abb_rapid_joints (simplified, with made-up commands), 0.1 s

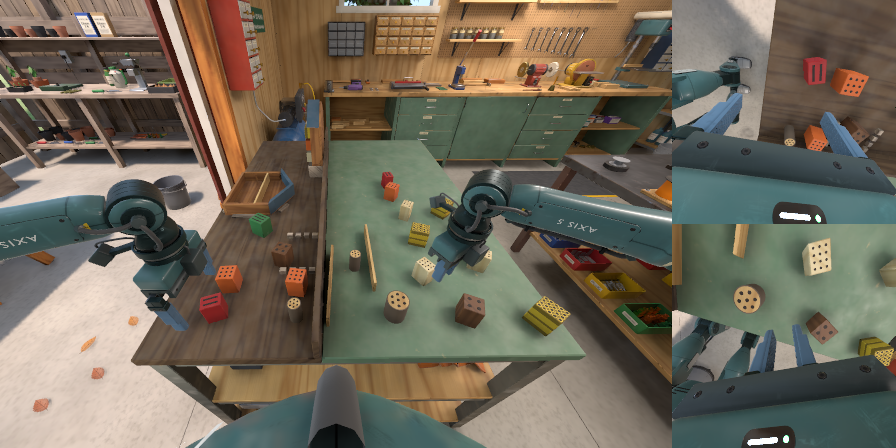R joints 82 55 -87 110 -98 85 22, 442 -234 176, 5 2 -100, 55 -83 2, 24. L joints 93 67 -99 122 -92 84 -35, 377 272 188, 0 0 -100, 100 -1 0, 110. Torso joints 468. Base. Head 0 40. Camera 114 0 586, 77 0 -64, 0 -100 0
T_ROB_R: MoveAbsJ [81.9,54.9,-87.3,110.1,-97.7,85.4,21.8], v10, fine, tool0;
T_ROB_R: g_MoveTo 24.3;
T_ROB_L: MoveAbsJ [93.2,66.8,-99.1,122.1,-92.1,84.0,-35.1], v10, fine, tool0;
T_ROB_L: g_MoveTo 110.0;
Set_torso [468.2];
Set_base [0.0,0.0,0.0];
Set_head [0.1,39.9];

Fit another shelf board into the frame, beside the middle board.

T_ROB_R: MoveAbsJ [80.9,46.1,-87.0,100.5,-100.9,83.3,29.3], v400, fine, tool0;
T_ROB_R: g_MoveTo 24.9;
T_ROB_L: MoveAbsJ [93.2,66.8,-99.1,122.1,-92.1,83.9,-35.2], v10, fine, tool0;
Set_base [-0.1,0.1,0.0];
